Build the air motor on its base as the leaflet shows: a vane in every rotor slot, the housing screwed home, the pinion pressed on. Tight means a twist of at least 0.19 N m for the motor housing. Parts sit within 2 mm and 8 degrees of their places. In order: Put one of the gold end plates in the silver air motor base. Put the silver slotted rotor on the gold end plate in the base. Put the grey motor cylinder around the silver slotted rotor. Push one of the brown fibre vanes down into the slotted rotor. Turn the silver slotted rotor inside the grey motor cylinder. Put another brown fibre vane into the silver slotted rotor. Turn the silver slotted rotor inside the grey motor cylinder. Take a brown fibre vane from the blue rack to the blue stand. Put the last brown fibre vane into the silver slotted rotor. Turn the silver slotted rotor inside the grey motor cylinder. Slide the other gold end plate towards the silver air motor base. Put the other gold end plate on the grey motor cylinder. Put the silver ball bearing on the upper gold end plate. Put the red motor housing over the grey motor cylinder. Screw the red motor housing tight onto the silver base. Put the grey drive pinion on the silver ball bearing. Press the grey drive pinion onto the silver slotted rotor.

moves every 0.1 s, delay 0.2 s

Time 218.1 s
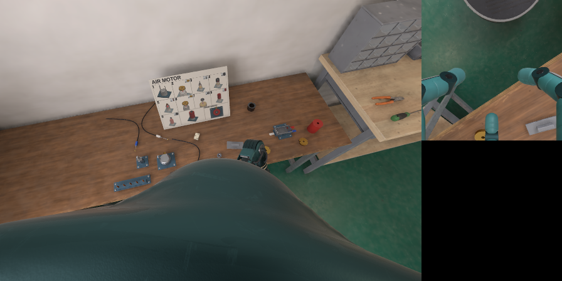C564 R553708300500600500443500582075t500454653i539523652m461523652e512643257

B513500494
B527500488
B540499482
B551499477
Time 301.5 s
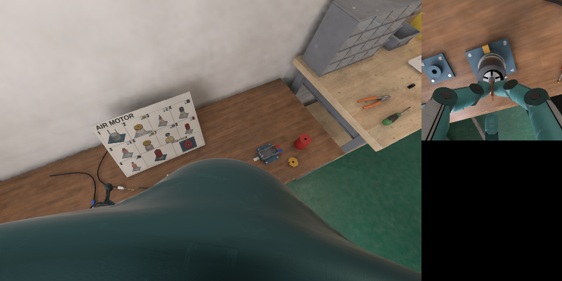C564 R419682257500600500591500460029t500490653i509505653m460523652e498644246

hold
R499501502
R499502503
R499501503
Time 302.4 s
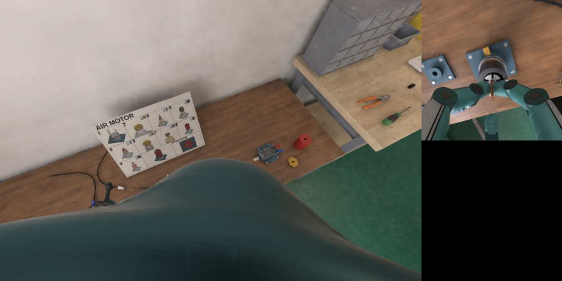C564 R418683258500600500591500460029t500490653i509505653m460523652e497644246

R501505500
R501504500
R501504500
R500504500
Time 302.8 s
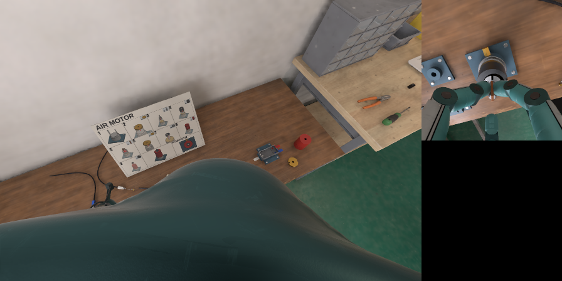C564 R419684258500600500591500460029t500490653i509505653m460523652e498644246

hold
R500501500
hold
hold
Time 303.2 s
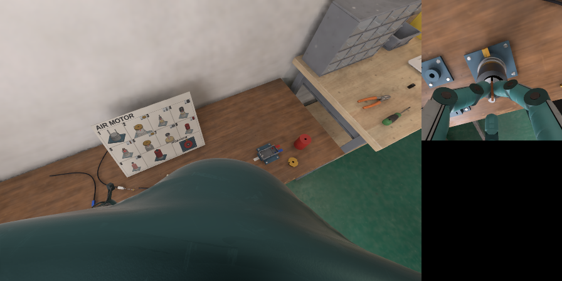C564 R419685258500600500591500460029t500490653i509505653m460523652e498644246

R500501500
R500503500
R500505500
R500505499
R500504499
R500504500
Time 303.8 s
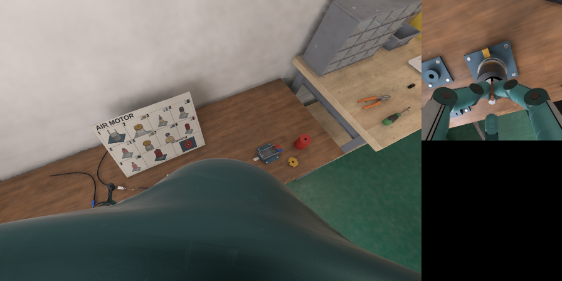C564 R418687258500600500591500460029t500490653i509505653m460523652e499644246

hold
hold
hold
R501500500
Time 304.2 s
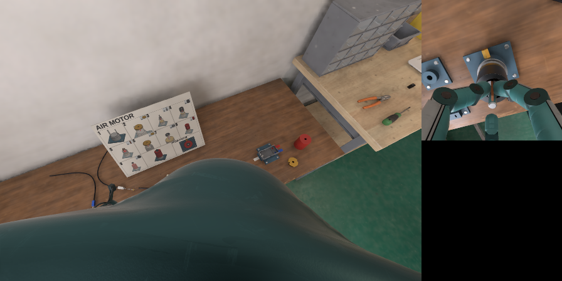C564 R418688258500600500591500460029t500490653i509505653m460523652e499644246

R501501500
hold
R500501500
hold
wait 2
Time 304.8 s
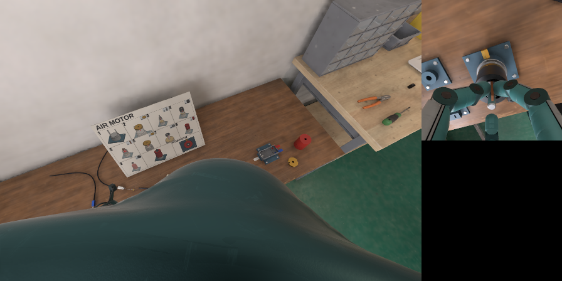C564 R419688258500600500591500460029t500490653i509505653m460523652e499644246

R500501500
R500502500
R500502500
R501502500
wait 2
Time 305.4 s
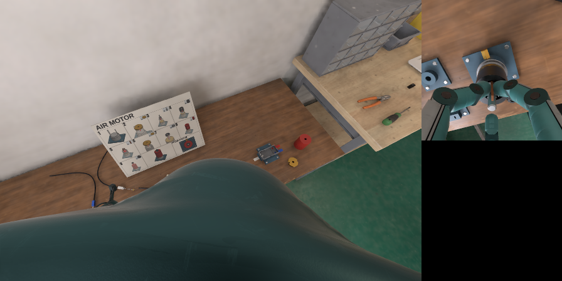C564 R419689258500600500591500460029t500490653i509505653m460523652e499644246

hold
Rt500496500i502501500
hold
Rt500497500
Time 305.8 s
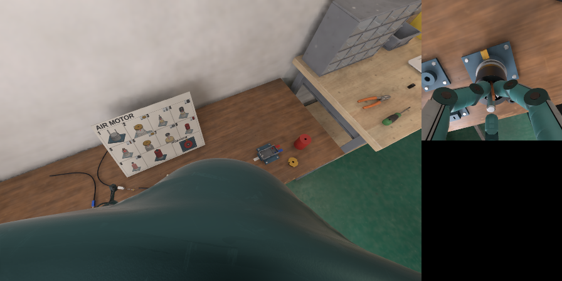C564 R419689258500600500591500460029t500490653i509505653m460523652e500644246

hold
hold
hold
hold
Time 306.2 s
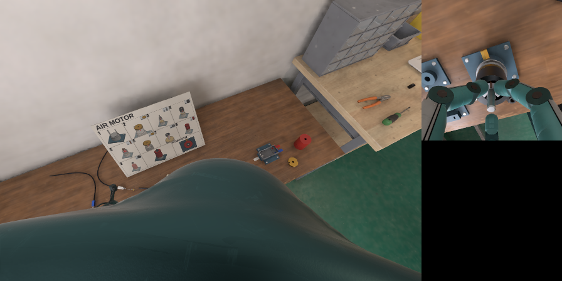C564 R419689258500600500591500460032t500486653i511506653m460523652e500644246

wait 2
R500496500
R500491500
R500484500
R499478499
R495474493500498500500
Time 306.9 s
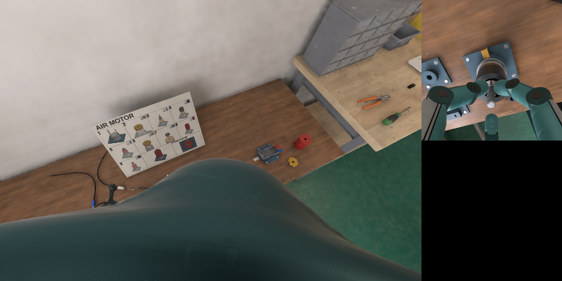C564 R419687258500600500591500460032t500486653i511506653m460523652e499644246

R490475486500496500500
R484485477500494499500
R480496471500493499500
R477502466500492500500
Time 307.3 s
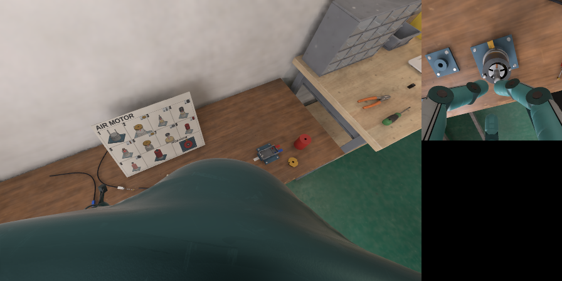C564 R416677254500600500593500463032t500486653i511506653m460523652e495644246

R476504466500492500500
R477506465500492500500
R479509466499492500500
R481514467499492501500
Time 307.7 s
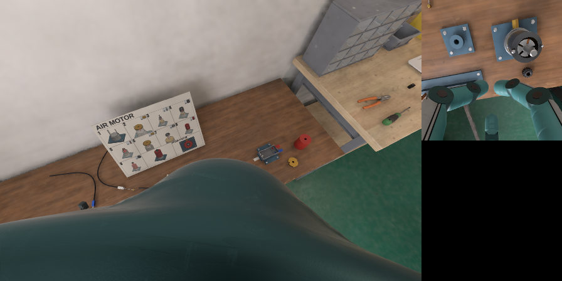C564 R407678241501600500596499473032t500486653i511506653m460523652e487642244

R482518470499493501500
R482521471500493501500
R481521473500494501500
R485524477500495500500
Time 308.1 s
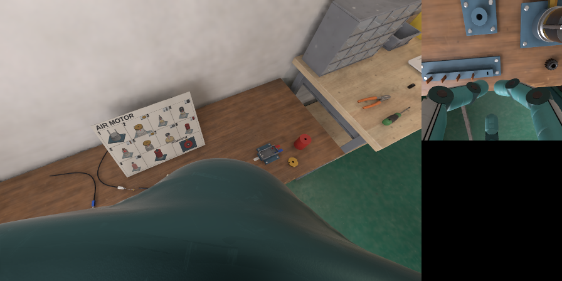C564 R399684227501600500599499484032t500486653i511506653m460523652e480640240

R489526483499496500500
R494526491
R499523497
R500517500
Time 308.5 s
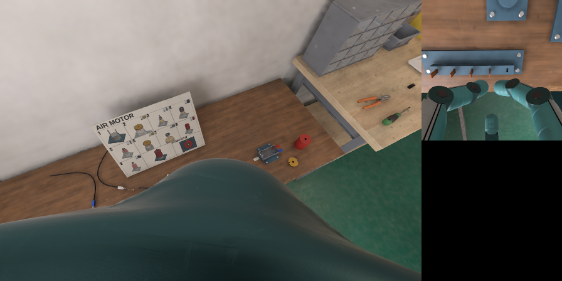C564 R393695219501600500600499491032t500486653i511506653m460523652e474638236

R501511500
R500505500
hold
hold
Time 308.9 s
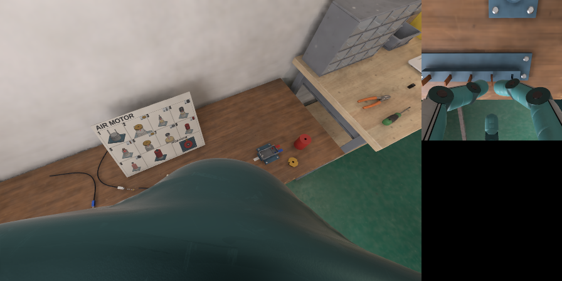C564 R393701218501600500600499491032t500486653i511506653m460523652e473637236

hold
R500502500
R500505500
R500506500
R501506500
